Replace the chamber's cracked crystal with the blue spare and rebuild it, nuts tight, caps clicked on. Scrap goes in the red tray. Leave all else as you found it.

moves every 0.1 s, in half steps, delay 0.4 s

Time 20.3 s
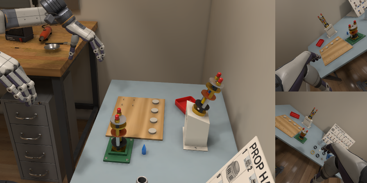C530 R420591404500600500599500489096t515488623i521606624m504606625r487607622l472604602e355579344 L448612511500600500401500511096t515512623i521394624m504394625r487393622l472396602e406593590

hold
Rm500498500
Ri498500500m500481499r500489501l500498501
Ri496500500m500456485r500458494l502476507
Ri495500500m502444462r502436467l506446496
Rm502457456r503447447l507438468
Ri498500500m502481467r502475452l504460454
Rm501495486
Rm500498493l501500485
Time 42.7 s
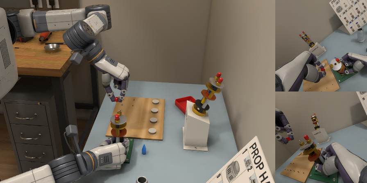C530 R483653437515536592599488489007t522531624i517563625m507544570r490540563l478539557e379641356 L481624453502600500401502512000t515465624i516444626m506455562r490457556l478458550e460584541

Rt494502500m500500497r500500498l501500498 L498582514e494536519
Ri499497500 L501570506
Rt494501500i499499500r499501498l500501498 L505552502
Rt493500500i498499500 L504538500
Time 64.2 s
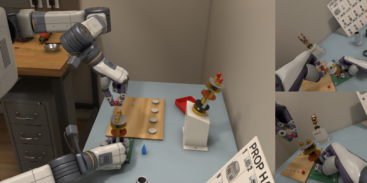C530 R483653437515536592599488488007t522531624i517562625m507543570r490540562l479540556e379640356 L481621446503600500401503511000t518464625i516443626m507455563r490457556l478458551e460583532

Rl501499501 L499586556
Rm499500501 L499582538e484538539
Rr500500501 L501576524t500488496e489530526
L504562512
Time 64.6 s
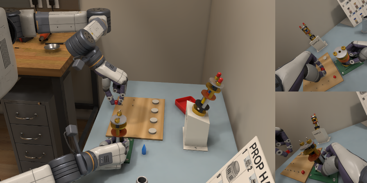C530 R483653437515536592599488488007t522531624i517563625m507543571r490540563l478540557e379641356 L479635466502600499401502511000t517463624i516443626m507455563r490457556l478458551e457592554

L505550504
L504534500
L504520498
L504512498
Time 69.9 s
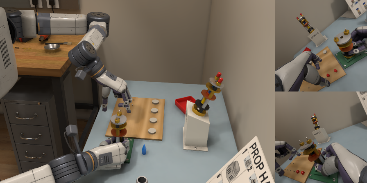C530 R483653437515536592599488488007t522531624i517563625m506543572r490540564l479539558e379641356 L479643470502600500401502511079t515504625i520402627m504418624r490460566l479461559e456595557

L504494500500502500500t500489501i500516501
L504486498500506500500t500486501i500515501m500512500
L505472493500514500500t500488500i500512500m500511500
L505462488500524500500t500488500i500512500m500512500
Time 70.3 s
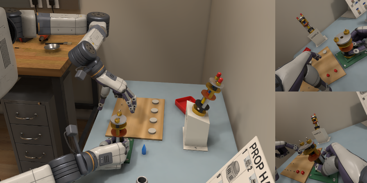C530 R483653437515536592599488488007t522531624i517563625m506543572r490540564l479539558e379641356 L479643470502600500401502511096t515512623i524395624m507394625r490460566l479461559e456595557

L507456483501542502500t500488500i500512500m500512500e496468518
L507458478501558502500t500488500i500512500m500512500e492472529
L510458475500570500500t500489500i500512500m500512500e490478530
L510464470500580500500t500490500i500512500m500513500e492486524
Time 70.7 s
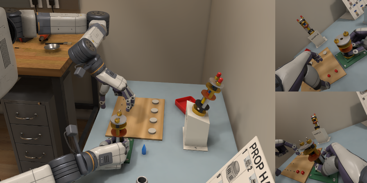C530 R483653437515536592599488488007t522531624i517563625m506543572r490540564l479539558e379640356 L479639469503600499402503517069t515496624i524413625m506410626r490460566l479461559e456592558

L511468468500586500500t500491500i500505500m500512500e496490513
L511472468498590501500t500491500i500504500m500506500e500494504
L511476468498590501500t500500499m500502499e505502488
L512480467498588501500t501495499i499505499m500503499r500500499l500500499e511510470
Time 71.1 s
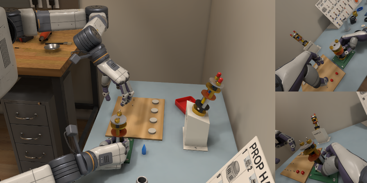C530 R483653437515536592599488488007t522531624i517563625m506543572r490540564l479539558e379640356 L480630465502600499417502555040t515482624i524429625m506425626r490460566l479461559e454588563

L511484465500590500500t500499500i500501500m500501500r500500501l500500501e517520449
L510488466500590500500t500495499i500502499m500503499r500500499l501500500
L510490466500590500500t501492498i500503499m500504498r500500498l501499498
L510494466500590500500t500501500i500499500m500501500r499500500l501500500
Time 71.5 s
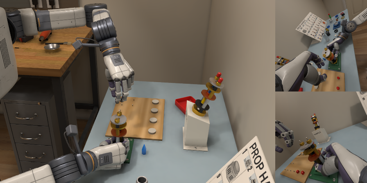C530 R483653437515536592599488488007t522531624i517563625m506543572r490540564l479539558e379641356 L481624459501600498463502593026t515475624i524434625m506434625r490460566l479461559e455587561

L510494466500588500500t500498500i500501500m500501500r499500500
L509500469500584500500t500495499i499502500m500502500r500499498l500500499
L510502470500576500500t501490498i499505499m500504499r500500497l500500497
L510506475500566500500t500503501i500498501m500497501r500500501l500500501
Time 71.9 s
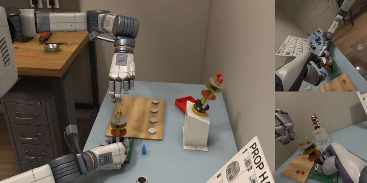C530 R483653437515536592599488488007t522531624i517563625m506543572r490540564l479539558e379640357 L482621452500600498524502597016t516469623i524438624m506438624r490460564l479461558e459591545

L510510479500554500500i501496501r500500502l500500502e492478414
L508516485502542499500r500500502l500500502e491476433
L506520490502526499500r500500501l500500501e493486459
L506522495500514500500e496494479
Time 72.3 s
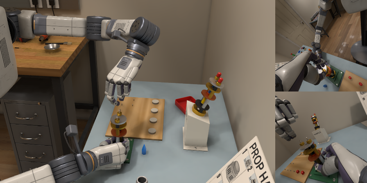C530 R483653437515536592599488488007t522531624i517563625m506543572r490540564l479539558e379640357 L483620447499600498567502574010t516465622i523439624m506439624r490459563l479461557e460590529

L506522499500506500500e501498493
L506516499e501496497
Le498490501
L504506498
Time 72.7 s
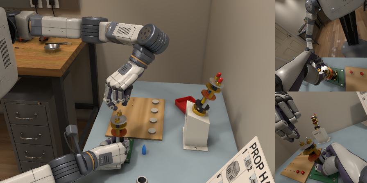C530 R483653437515536592599488488007t522531624i517563625m506543572r490540564l479539558e379640356 L483623443498600499587502549021t515471624i524436625m506435625r490460565l478461559e458587514

L504504500
hold
hold
hold
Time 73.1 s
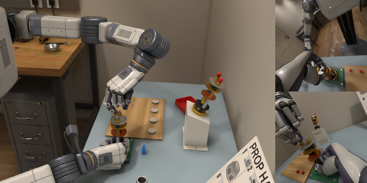C530 R483653437515536592599488488007t522531624i517563625m506543572r490540564l479539558e379640356 L484625443498600499588502548021t515471624i524435625m506435625r490460566l478461560e458585514

hold
L504508500
L503512501e503494501
L503514501e501490506
L504512500
L504512500
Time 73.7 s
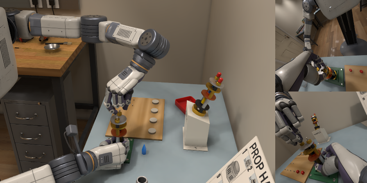C530 R483653437515536592599488488007t522531624i517563625m506543572r490540564l479539558e379640356 L484625443498600499588502548021t515471624i524435625m506435625r490460566l478461560e458586514

L504510498
L504510498
hold
L504508498
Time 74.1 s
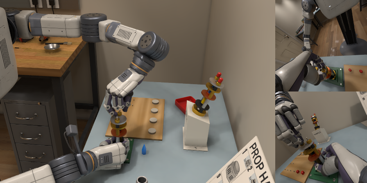C530 R483653437515536592599488488007t522531624i517563625m506543572r490540564l479539558e379640356 L483628444498600499588502548021t515471624i524435625m506435625r490460566l478461560e458585515

L504508498
L504508500
L504502500
hold
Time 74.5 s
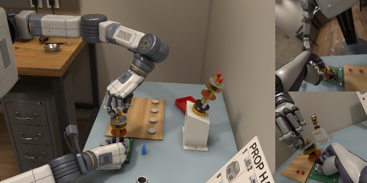C530 R483653437515536592599488488007t522531624i517563625m506543572r490540564l479539558e379640356 L483629443498600499588502548021t515471624i524435625m506435625r490460566l478461560e458585515

Li500499500
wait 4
Lt500496500i500505500m500505500
hold
Lt500496500i500505500m500505500
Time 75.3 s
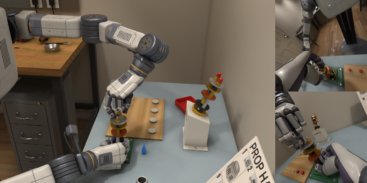C530 R483653437515536592599488488007t522531624i517563625m506543572r490540564l479539558e379640356 L483629443498600499588502548022t515472624i524435625m506435625r490460566l478461560e459585515

Lt500496500i500505500m500505500
Li500505500m500505500
Lt500496500i500505500m500501500
L506504499t500501500i500505500
Li500505500m500499499
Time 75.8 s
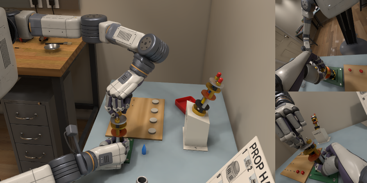C530 R483653437515536592599488488007t522531624i517563625m506543572r490540564l479539558e379640356 L483629443498600499588502548012t515467624i524440625m506440626r490460566l478461560e459585515

Lt500496499i499502499m500504498
Lt500489497i498504498m500507498r500500498l501499498
Lt501483494i498507496m499510496r500500497
Lt501486496m499508497l501499497
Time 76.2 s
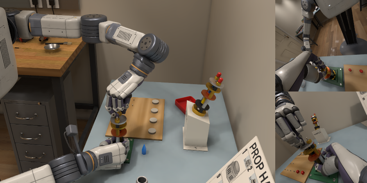C530 R483653437515536592599488488007t522531624i517563625m506543572r490540564l479539558e379640356 L483628443498600499588502548009t516467624i524445626m506440626r490460566l478461560e458585515

L504504500501498502500t500489497i499506498m499507497r500500497
L504502498501486502500t500490497r500500497l501500498
L504502498500470500500l500500498
L504504500500452500500t501489496r500500497l500500498
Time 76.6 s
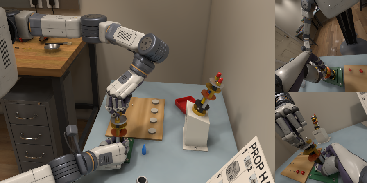C530 R483653437515536592599488488007t522531624i517563625m506543572r490540564l479539558e379640356 L483629443498600499588502548005t516464624i524445625m506442625r490460563l479460558e458585515

L504504500500436500500e510500580
L504504500500416500500t502488496r500499497l500499498
L504504500500404500500t502487496i498506498m500507497l500499498e498478606
L503504501498400501500t502485495i498507497m500508496r500499498l500499498
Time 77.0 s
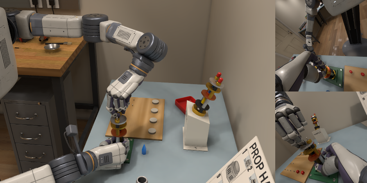C530 R483653437515536592599488488007t522531624i517563625m506543572r490540564l479539558e379640356 L483629443499600499578502563005t515464624i524446625m506443625r490460560l479460555e460586521

L504504500498400501500i498508497m500509496r500499498l500499498e489444575
L504504500498406501500e485422550
L504504500500418500500r500499499
L504504500500424500500
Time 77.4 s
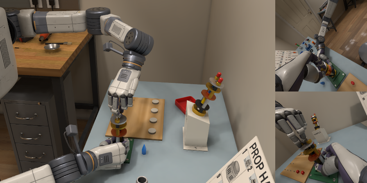C530 R483653437515536592599488488007t522531624i517563625m506543572r490540564l479539558e379641356 L483629443500600499528501596004t515464624i524446625m506443625r490459558l478459553e460582540

L504504500500424500500e479410481
L503504501500424500500t503485495r499499499e486438476
L503504501501422502500e501492475
L504504500501410502500e510518466
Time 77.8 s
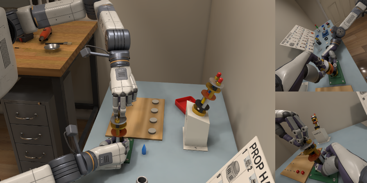C530 R483653437515536592599488488007t522531624i517563625m506543572r490540564l479539558e379640356 L483629443501600498469502595004t514464624i524446625m506443625r490458556l478458551e457567546

L504504500501400502500
L504504498502394499500
L504504498502394499500e495484406
L504504498503394501500
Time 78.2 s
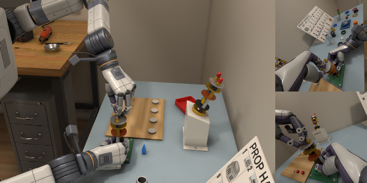C530 R483653437515536592599488488007t522530624i517562625m506543572r490540564l479539558e379640356 L483629443501600498424502565004t515463624i525445625m506442626r489457556l478458551e456561541

L504504498501400502500
L504504498500410500500e500542421
L504504498500426500500e506564441
L504504500501444502500e507566461
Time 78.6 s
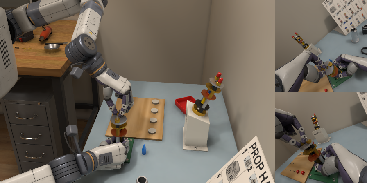C530 R483653437515536592599488489007t522531624i517563625m506543572r490540564l479539558e380640356 L483629443502600499400502499004t515463624i525445626m506443625r489457556l478458551e455559524

L503504501501462502500e503548471
hold
hold
hold
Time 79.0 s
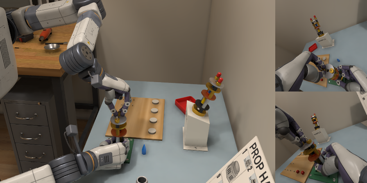C530 R483653437515536592599488489007t522530624i517562625m506543572r490540564l479539558e379640356 L483629443502600500414502449004t515463624i525445626m506443625r489457556l478458551e456569512

L504502500500500500500
hold
hold
hold
L504502500500500500500
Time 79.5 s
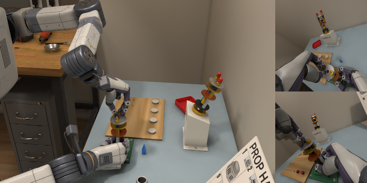C530 R483653437515536592599488489007t522530624i517562625m506543572r490540564l479539558e379640356 L483629443503600501419503441004t516463624i525445626m506443625r489457556l478458551e456572510

hold
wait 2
L503504501501504502500t501489496i498507497m499508496
L503504501502510504500t501496499i499503499m500503499
L504502500501522502500t500501500i500499500m500499500
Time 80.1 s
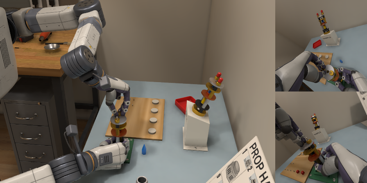C530 R483653437515536592599488489007t522530624i517562625m506543572r490540564l479539558e379640356 L483629443503600501420503441004t516463624i525445626m506443625r489457556l478458551e456572509

L504500500501538502500t500503500i500497500m500497500
L504500500500562500500t500504500i500495500m500495500
L504498500500580500500e511486575
L505500502498596501500
L504502503499606503500t499500500i500497500r500500503l501502502
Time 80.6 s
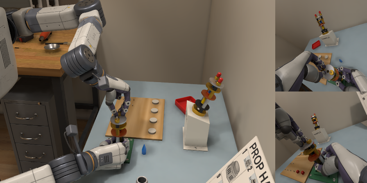C530 R483653437515536592599488489007t522530624i517562625m506543572r490540564l479539558e379640356 L483628443502600501414503449007t516465624i525444626m506442626r489457556l478458551e457571513

L504504503501612502500t499500500i499498500r500501503l500501503e503510604
L504502500500610500500r500502507l501502506
L504502500498604501500r500501504l500500504
L507502501498594501500l501500502e495514561
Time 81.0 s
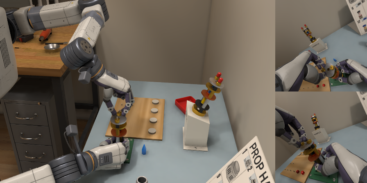C530 R483653437515536592599488489007t522531624i517563625m506543572r490540564l479539558e379640356 L483628443502600500400502504014t516468624i525439626m506438625r489457556l478458551e459571530

L509502500498588501500t500501500r500500502l500500502
L508502498498586501500
L506504499499586503500r500500502
L507504501500586500500r500500502l501500501e505542488
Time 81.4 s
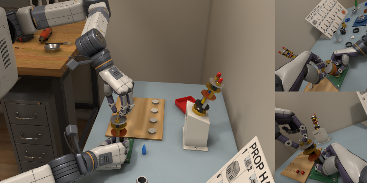C530 R483653437515536592599488488007t522531624i517563625m506543572r490540564l479539558e379640356 L483628443502600499428502570015t515468624i524438626m506438626r490459562l478460557e458574545

L506504499500588500500
L505502497500592500500r500500502l501500501
L505502497501602502500l500501501e508538422
L505504497500608500500r500501501
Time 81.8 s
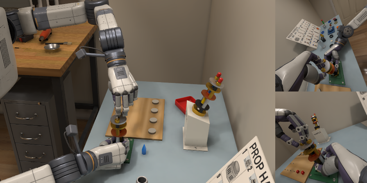C530 R483653437515536592599488488007t522531624i517563625m506543572r490540564l479539558e379640356 L483628443500600498479502598016t515469624i524438626m506438626r490459564l478460558e459581547

L505506497500602500500
L504508498500590500500t500496500i500506500m500505500
L504508498500568500500e491486412
L504506498502546499500i500507500m500505500e492482437
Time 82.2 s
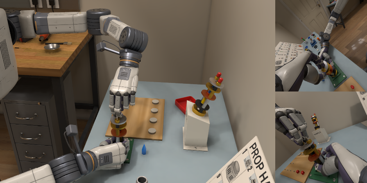C530 R483653437515536592599488489007t522530624i517562625m506543572r490540564l479539558e379640356 L484628444499600498543502590016t515469624i524438626m506438625r490459566l478461559e460588533

L506504499502524499500t500496500i500507499m500505500
L504506500502502499500t500499499i499503499m500501499
L507504501502482499500t500493498i499504498m500502498r500499499l501500499
L505504502500464500500t501489496i498505497m500504497r500500497l501499497e510502551
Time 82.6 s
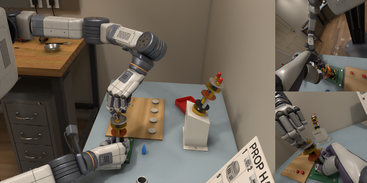C530 R483653437515536592599488489007t522530624i517562625m506543572r490540564l479539558e379640356 L484628443498600498584503553009t515466624i524442626m506442626r490460566l478461560e459587516

L505504502500446500500t501488497
L505504502500430500500t502489497i498506498m500506498r500500497
L504504500500412500500r500500497l501500498e504492601
L504504500498402501500i498507498l501500498
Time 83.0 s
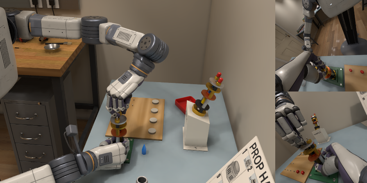C530 R483653437515536592599488488007t522531624i517563625m506543572r490540564l479539558e379640356 L484629443499600499584502555007t515465624i524444626m506443625r490460565l479461559e459587519

L504504500498398501500r500500497l500500498e493458591
L503504501498400501500r500499497l500500498
L504504500500408500500
L504504498500416500500r500499497l500499498
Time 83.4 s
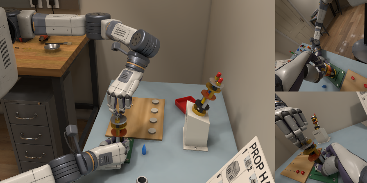C530 R483653437515536592599488488007t522531624i517563625m506543572r490540564l479539558e379640356 L484629443500600499547501588005t515464624i524444626m506443625r490460562l479460556e460586537

L504504498500420500500
L502504499498422501500e494458492
L502504499500420500500r500499499l500499498e504506487
L504504498500412500500e510522470
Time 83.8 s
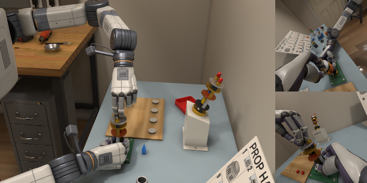C530 R483653437515536592599488488007t522531624i517563625m506543572r490540564l479539558e380641356 L483629443501600498483502598005t515464624i524444626m506443625r490459559l479460554e458573547

L504504498500402500500
L503504496500396500500r500499499
L504504495500394500500
L505504497501394502500e496488399
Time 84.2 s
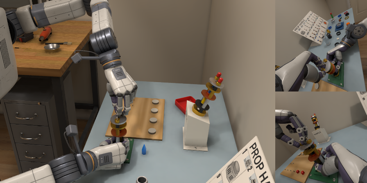C530 R483653437515536592599488488007t522531624i517563625m506543572r490540564l479539558e379640356 L483629443502600499434502575005t515464624i524444626m507443625r490458557l478459552e458570544

L504504498501396502500
L503504496501406502500
L503504496500420500500e493530425
L504504498500438500500
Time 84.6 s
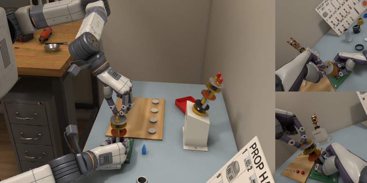C530 R483653437515536592599488488007t522531624i517563625m506543572r490540564l479539558e380640356 L483629443503600499401503515005t515464624i524444626m506444625r490457556l478459551e458568528

L504504498501454502500
L504504498501476502500
hold
L504504498500498500500
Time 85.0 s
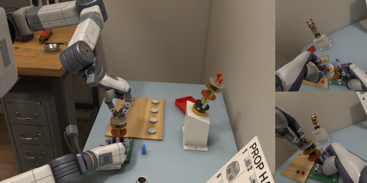C530 R483653437515536592599488488007t522531624i517563625m506543572r490540564l479539558e379640356 L483628443503600501411503455005t515464624i524444626m506444625r490457556l478459551e457572513

hold
hold
L504504498501502502500t501494498i499503499m500503499
L504504498501508502500t500499500i500501500m500501500
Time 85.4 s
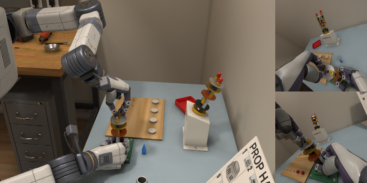C530 R483653437515536592599488488007t522530624i517563625m506543572r490540564l479539558e379640356 L483628443502600501419502442005t515464624i524444626m506444625r490457556l478459551e456573510

L504502498500522500500t500502500i500498500m500498500
L504500500498538501500t500504500i500496500m500496500
L504500500498560501500t500504500
L504498500500578500500t500502500m500497500
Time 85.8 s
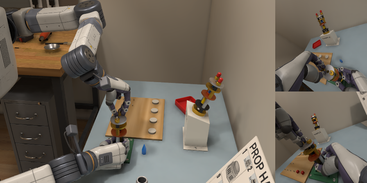C530 R483653437515536592599488488007t522531624i517563625m506543572r490540564l479539558e379640356 L483628443502600502418502443006t515465624i524443626m507443626r490457556l478459551e456573510

L504500500500594500500
L505500502500606500500i500498500m500498500r500502502l500501501e507500602
L506502504501612502500m500499500r500502506l501502505
L504502503500610500500r500500505l500501504
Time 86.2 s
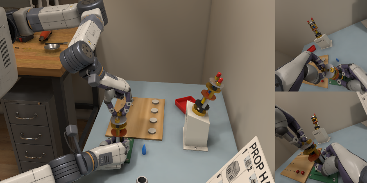C530 R483653437515536592599488488007t522531624i517563625m506543572r490540564l479539558e379640356 L483628443502600501403502478014t515468624i524440626m507439626r490457556l478459551e458572520

L504504500498604501500r500501504l501502504e497522578
L507504501498598501500r500500502l500501504e494510559
L507502501499592503500r500500502l501501504
L507502501499588503500r500500502l500499503
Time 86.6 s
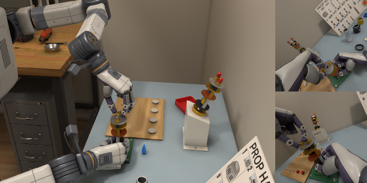C530 R483653437515536592599488488007t522531624i517563625m506543572r490540564l479539558e379640356 L483628443502600500413502549015t515468624i524438626m507438626r490459560l478460554e459574539

L507502501498586501500r500500502l501500502
L508504498498588501500r500500502l500500501e505540484
L506504499500590500500r500500502
L505504497500594500500
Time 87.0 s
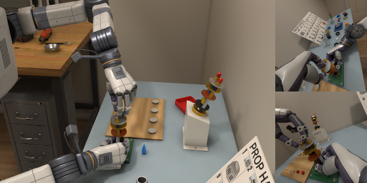C530 R483653437515536592599488488007t522531624i517563625m506543572r490540564l479539558e379640356 L483628443501600499461501592015t515468624i524438626m507438626r490459563l479461559e458578547

L505502497500604500500
L505504497500606500500e504518397
L505506497500602500500
L505508497500586500500t500496500i500507499m500505500
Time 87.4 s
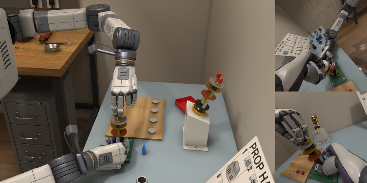C530 R483653437515536592599488488007t522531624i517563625m506543572r490540564l479539558e380641356 L484628444500600498512502599015t515468624i524438626m507438626r490459565l478461560e459584544

L504508498502566499500e490488413
L504504498502542499500m500506500e492482441
L504504500502520499500t500501500i499500500m500506500
L506506499502498499500t500499500i499501500m500501500
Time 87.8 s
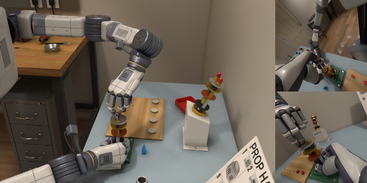C530 R483653437515536592599488488007t522530624i517563625m506543572r490540564l479539558e379640356 L484628443498600498577503564014t515468624i524439626m506439626r490459566l478461560e460589522

L507504501502480499500t500494498i499503499m500502498
L505504502500460500500t501489496i499505498m499503497r500500497l501500497
L505504502500442500500t501487496i499507498m499506497e510506578
L505504502500424500500
